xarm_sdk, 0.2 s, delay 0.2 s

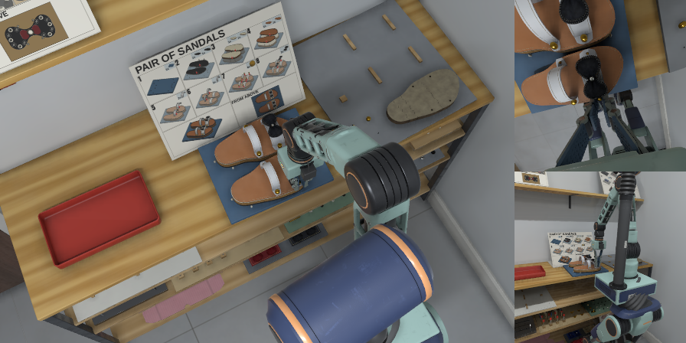R 353 -1 76, 0 0 -100, -3 -100 0, 12. Base. Camera -124 277 1428, 38 -13 -92, -44 -90 -5
arm.set_servo_cartesian([353.1, -1.5, 76.2, -179.9, 0.1, -1.9])
arm.set_gripper_position(73)
base.move(0.0, 0.0, 0.0)

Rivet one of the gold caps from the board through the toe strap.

arm.set_servo_cartesian([354.4, -3.0, 74.9, -179.9, 0.1, -1.9])
arm.set_gripper_position(42)
